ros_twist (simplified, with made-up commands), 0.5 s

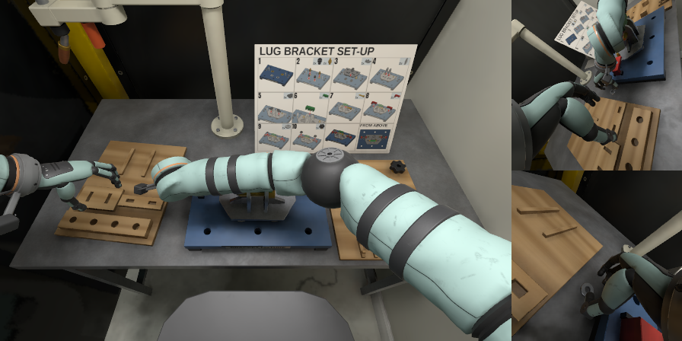R 460 200 24, 0 17 -99, 100 0 0, 23, tips 14 15 91, 14 64 92, 5 37 62. L 347 318 165, 0 -1 -100, -77 64 0, 60, tips 13 -3 104, 20 -75 105, 5 -76 105. Base. Head 0 50. Camera 120 3 584, 56 0 -83, 0 -100 0

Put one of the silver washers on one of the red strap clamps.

right_twist: {linear: {x: -0.002, y: 0.001, z: -0.029}, angular: {x: 0.01, y: 0.00, z: 0.01}}
right_gripper: {position: 0.024}
right_thumb: {thumb_x: 0.000, thumb_y: 0.000, thumb_z: 0.000}
right_index: {index_x: 0.000, index_y: 0.000, index_z: 0.000}
right_middle: {middle_x: 0.000, middle_y: 0.000, middle_z: 0.000}
left_twist: {linear: {x: 0.000, y: 0.000, z: 0.000}, angular: {x: 0.00, y: 0.00, z: 0.00}}
left_gripper: {position: 0.060}
left_thumb: {thumb_x: 0.000, thumb_y: 0.000, thumb_z: 0.000}
left_index: {index_x: 0.000, index_y: 0.000, index_z: 0.000}
left_middle: {middle_x: 0.000, middle_y: 0.000, middle_z: 0.000}
cmd_vel: {linear: {x: 0.000, y: 0.000}, angular: {z: 0.000}}
head: {pan: 0.00, tilt: 0.00}
